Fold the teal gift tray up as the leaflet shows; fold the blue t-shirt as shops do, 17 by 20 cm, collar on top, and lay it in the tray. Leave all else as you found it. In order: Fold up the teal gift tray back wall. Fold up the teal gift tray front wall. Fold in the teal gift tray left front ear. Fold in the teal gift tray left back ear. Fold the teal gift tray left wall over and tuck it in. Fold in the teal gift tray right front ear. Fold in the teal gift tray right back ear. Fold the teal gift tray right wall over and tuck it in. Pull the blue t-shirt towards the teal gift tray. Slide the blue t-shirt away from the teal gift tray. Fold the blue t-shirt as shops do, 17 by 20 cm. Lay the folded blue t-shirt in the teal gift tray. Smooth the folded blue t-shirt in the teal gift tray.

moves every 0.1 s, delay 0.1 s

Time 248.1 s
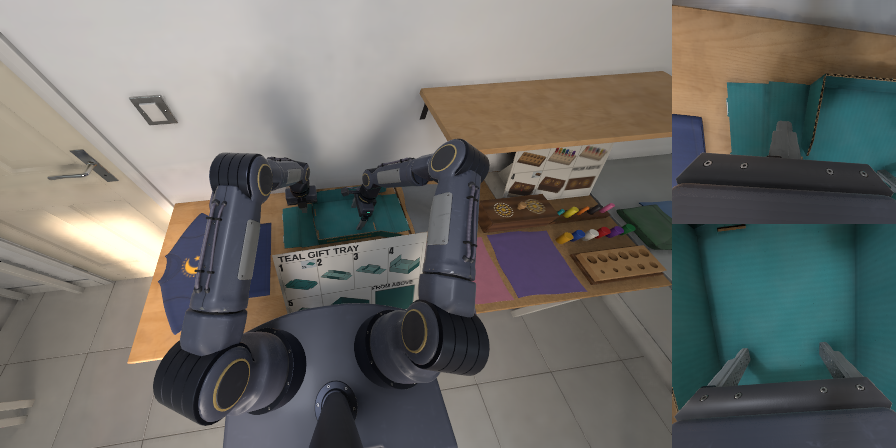C558 R523701381479598497486500599100e567587338 L470692384499600505599500515000e457581324 E492558

L487496483499500498540
L483496480498500497540
L483497481498500497540
L483498482498500498540
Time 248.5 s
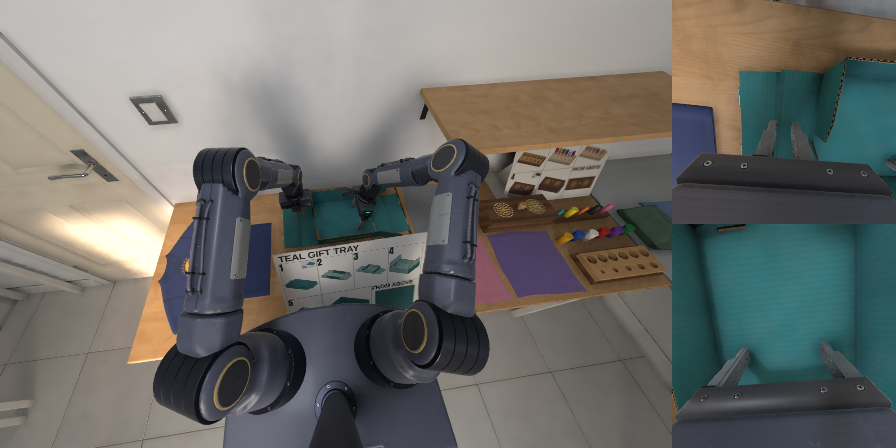C558 R523701381479598497486500599100e567587338 L464691377503600503599497514035e451576323 E492558

L484498483498500498540
L490503488499500499540
L495510494499500499540
L499515498499500500530
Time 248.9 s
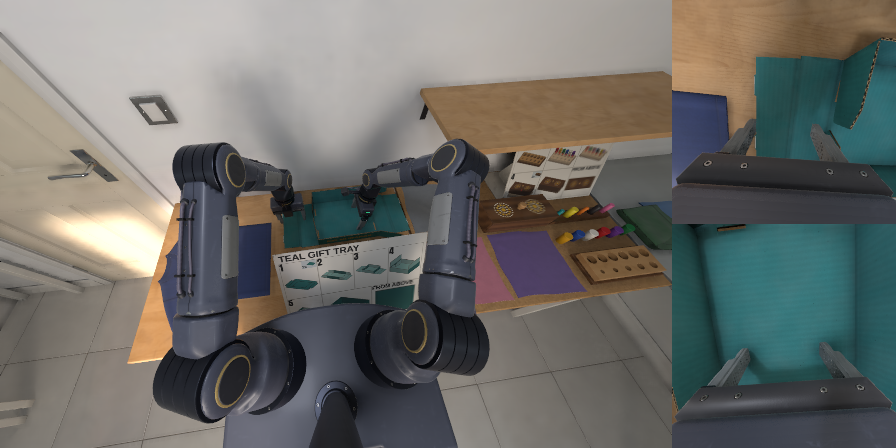C558 R523701381479598497486500599100e567588338 L460693373505600501599495515092e447575322 E492558

L499515499500500500500
L499514498
L498513498
L499508499
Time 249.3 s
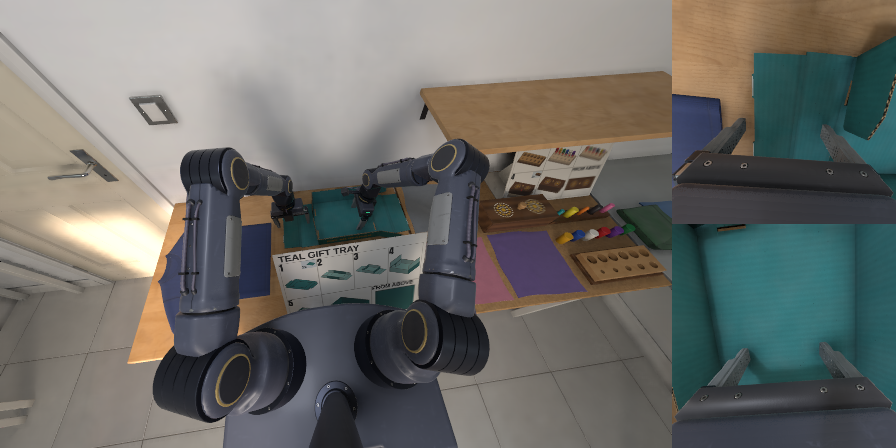C558 R523701381479598497486500599100e567587338 L459699372505600501599495515108e447579324 E492558

hold
hold
hold
L497500499500500500485
L494500498500500499471
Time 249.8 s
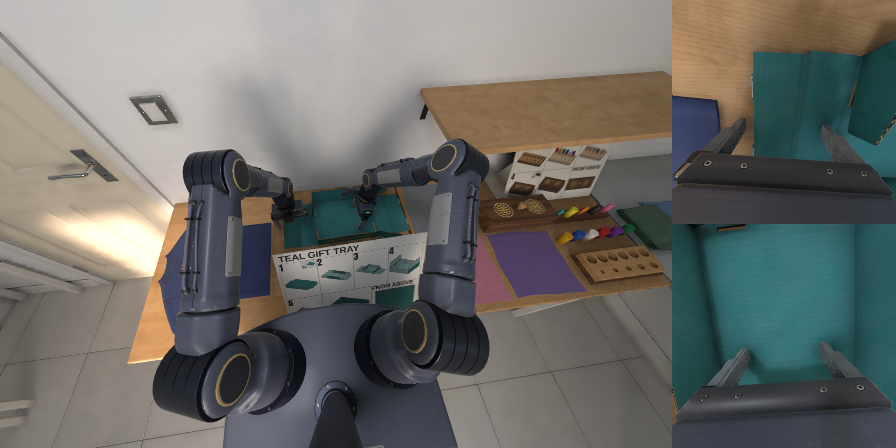C558 R523701381479598497486500599100e567587338 L459700372504600501599495515108e447580324 E492558

L492500498
L493500498501500499460
L492501498501500499460
L493502498500500499467
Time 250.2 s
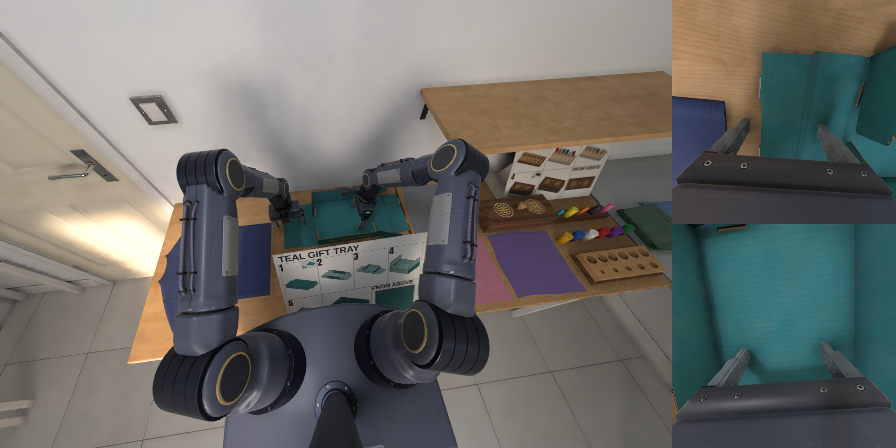C558 R523701381479598497486500599100e567587338 L456700372506600502599494515083e443579324 E492558

L496502499
L499502499
L501502499
L501503500
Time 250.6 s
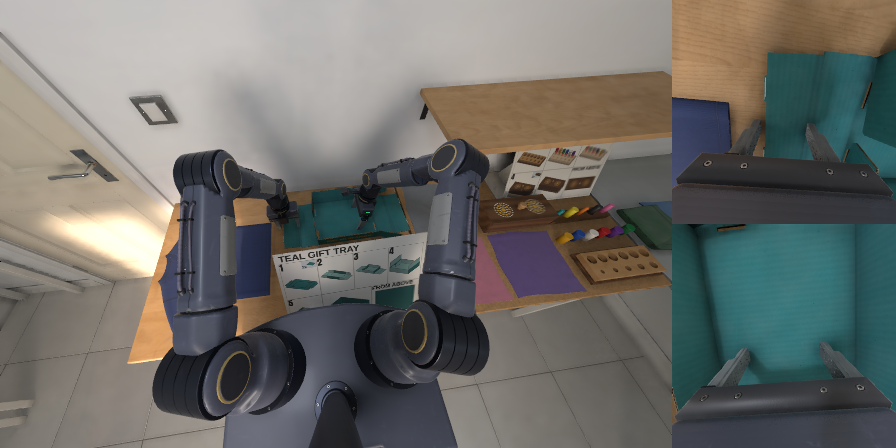C558 R523701381479598497486500599100e567587338 L455701372507600501599493514064e442580324 E492558

L501502500
hold
hold
L501502500500500499497
L501502500500500499496
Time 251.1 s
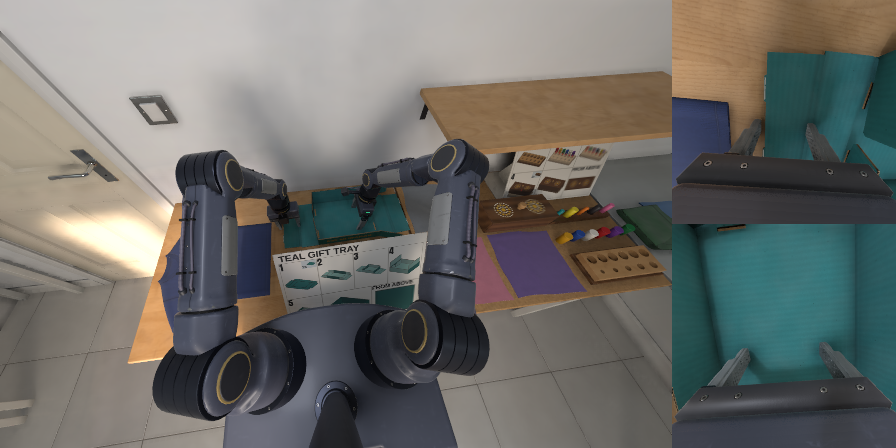C558 R523701382479598497486500599100e567588338 L455701372506600501599494515064e443581325 E492558

L501502500501500499509
L502501499501500499497
hold
hold
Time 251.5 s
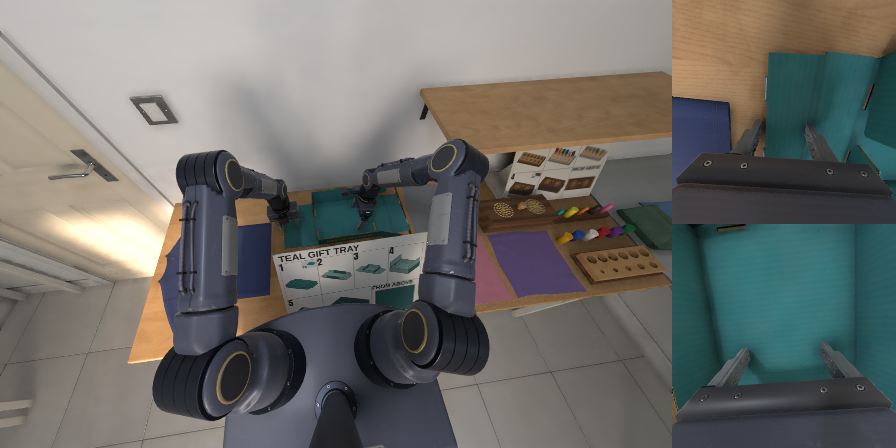C558 R524701381479598497486500599100e567588338 L455702372505600501599495515061e443580325 E492558

hold
hold
L501501499500501499497
hold
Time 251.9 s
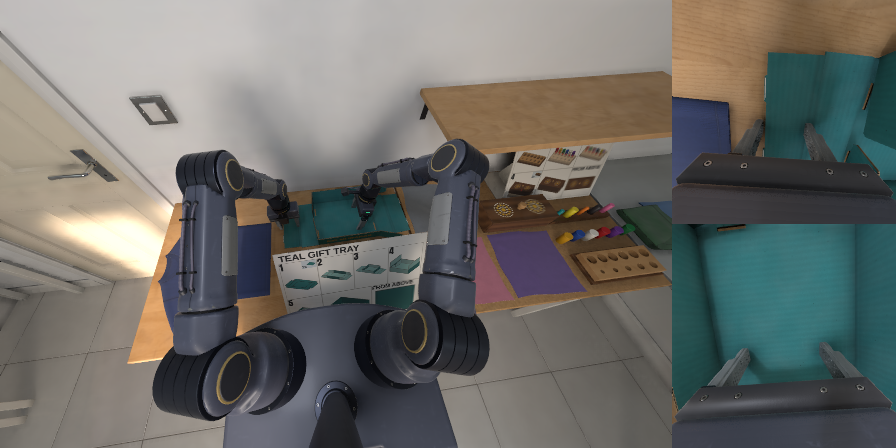C558 R523701381479598497486500599100e567588338 L455702372506600501599494515055e443580325 E492558

L501501500500500499497
hold
L501501500501500499497
hold
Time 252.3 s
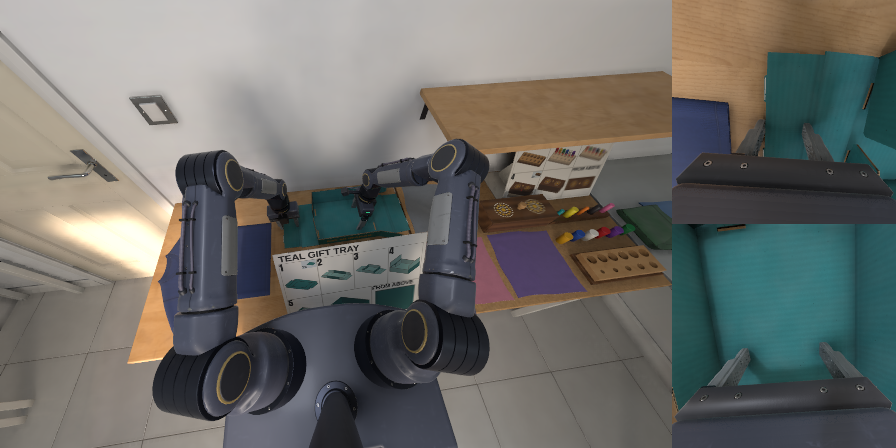C558 R523701381479598497486500599100e567588338 L455702372506600501599494515051e443580325 E492558

hold
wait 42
L503498500
L503495500
L504491499
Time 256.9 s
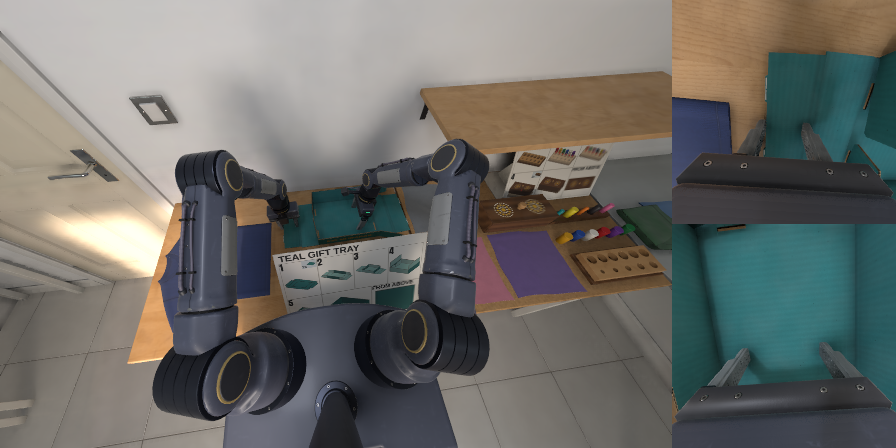C558 R524701381479598497486500599100e567587338 L455701372506600501599494515051e443580324 E492558

L505489499
L506488499
L506489500
L506492500
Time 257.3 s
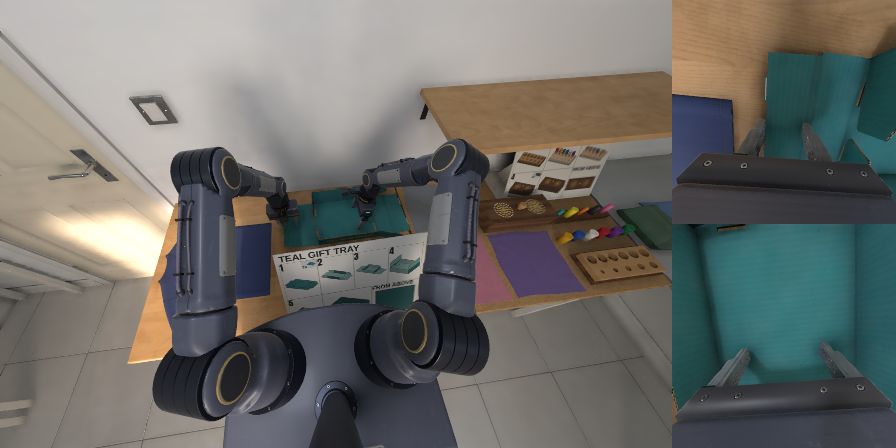C558 R524701381480598497486500599100e567587338 L456697372506600501599494515052e443576323 E492558

hold
hold
hold
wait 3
L506492500
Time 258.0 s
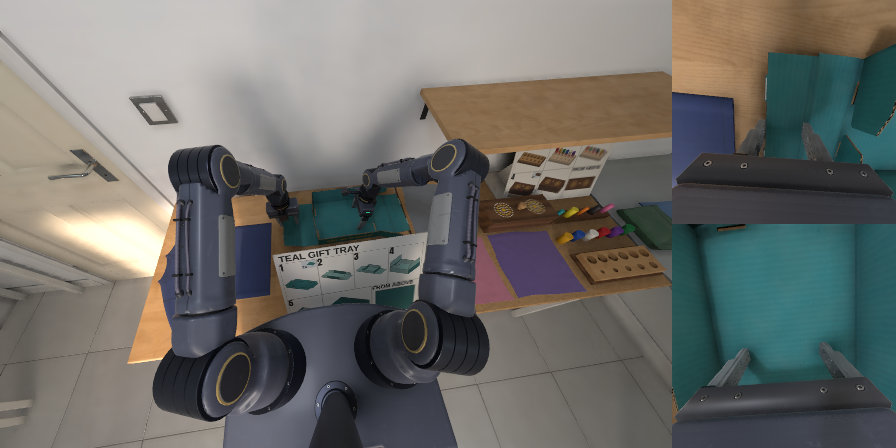C558 R524701381480598497486500599100e567587338 L456696372506600501599494515052e444576323 E492558

L508484500
L511480501
L512482501
L514483502
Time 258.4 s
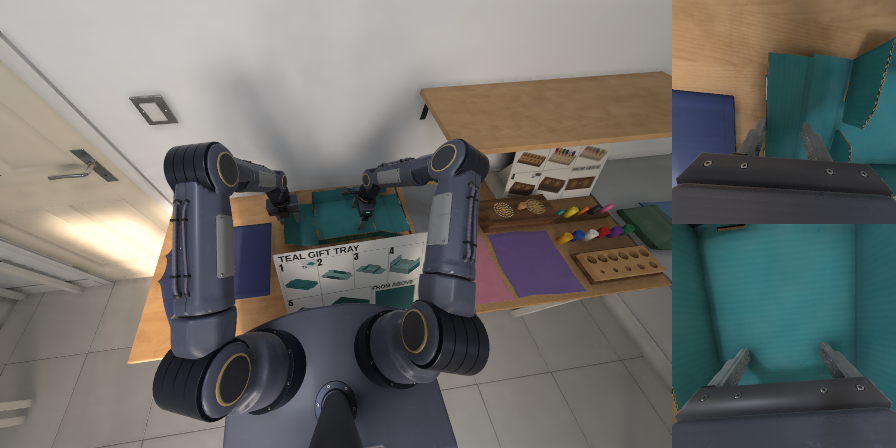C558 R524701381480598497486500599100e567587338 L459689372506600502599494515050e445572320 E492558

L511485502500500499497
L513486502
L515487501
L516488501500500500496
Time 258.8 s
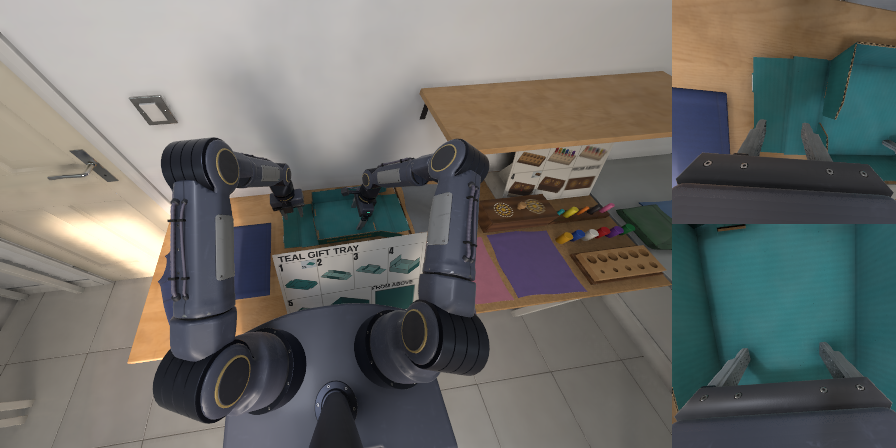C558 R523701381479598497486500599100e567587338 L464684373507600501599493514048e447569319 E492558

L514490501
L509494500500500500497
L503497499
hold
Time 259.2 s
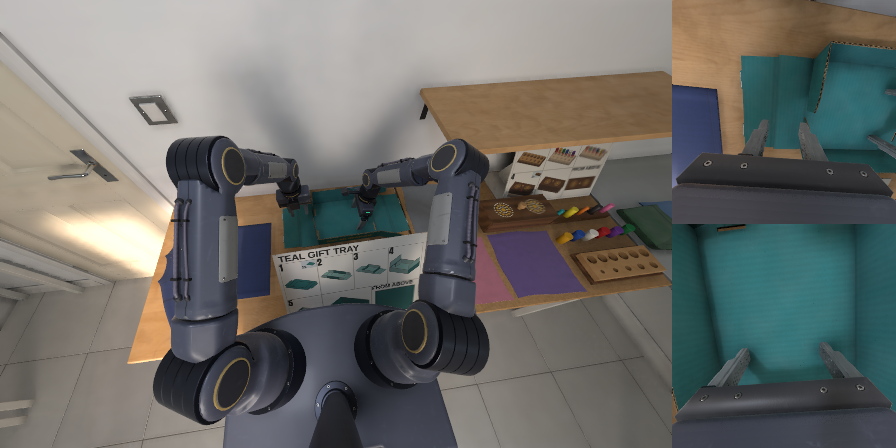C558 R523701381479598497486500599100e567587338 L468681373507600501599493515043e450567318 E492558

hold
R499497497501501497500 L492498495500500497494
R499490495501500494500 L484497490501500494487
R498482496502500493500 L480497486501500493500
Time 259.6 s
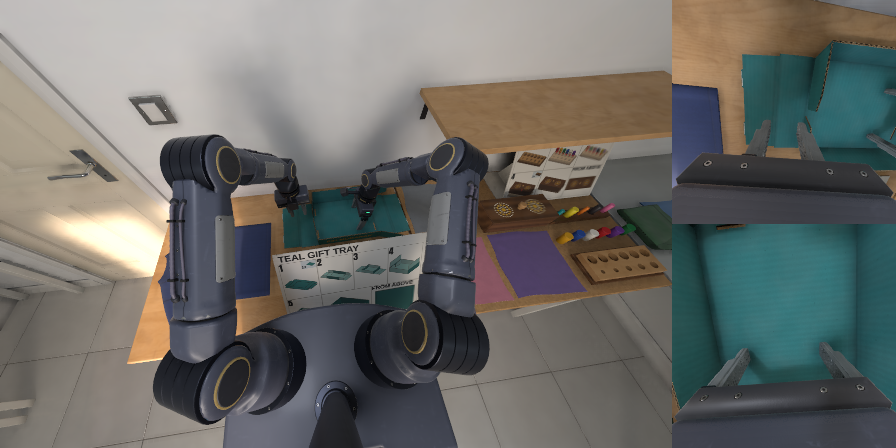C558 R523700380483599498486500599100e564584337 L465680371511599502598489515030e444566316 E492558

R500478495501500493485 L481497485501500492490
R501474489501500495500 L483502483502500488500
R501472481501500497470 L482508480503500483490
R500469476500500498500 L481511479503500481500
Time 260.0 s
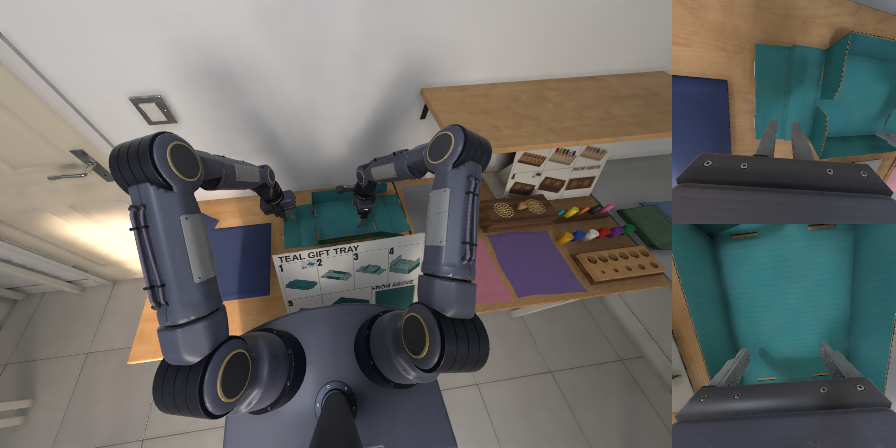C558 R523689376491600499486499599088e560573333 L458681365528596504595472514010e427565313 E492558

R500471474500500498470 L481512480503500481500
R502481470 L483515478503500481500
R504495468500499499487 L485517477503500481490
R505500466 L486519476503500481500
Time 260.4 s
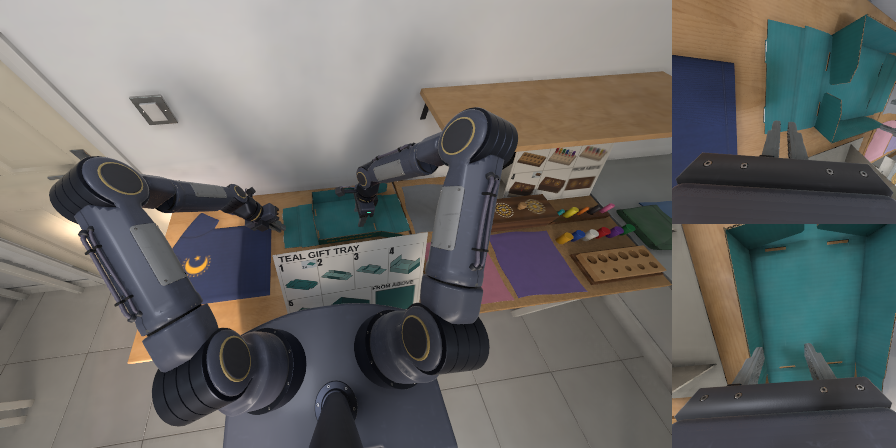C558 R524682364493600500486499599046e561562326 L450688356553585508584447512000e401576306 E492558

R504502468 L487518479503500482500
R503510478 L491515485502500486500
R501519491 L496510494502500491500
R501525498 L499508500501500493500
